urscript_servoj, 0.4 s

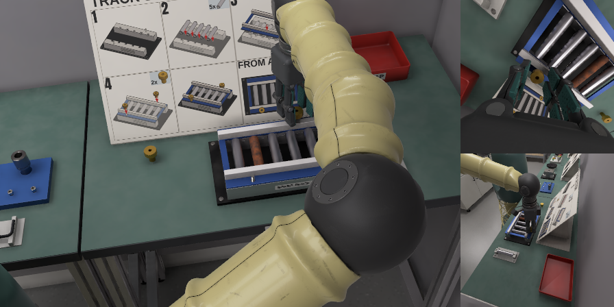R joints 124 18 62 87 123 78 -23, 780 28 932, 1 -1 -100, -99 17 -1, 35. Torso joints 430. Camera 219 -543 1700, 38 55 -74, 77 -63 -7
servoj([2.1591, 0.3179, 1.0884, 1.5223, 2.1433, 1.3659, -0.3959])
rq_move(174)
set_torso([0.430])

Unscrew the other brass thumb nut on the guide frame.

servoj([2.2075, 0.2921, 1.0147, 1.5206, 2.2102, 1.3243, 0.0641])
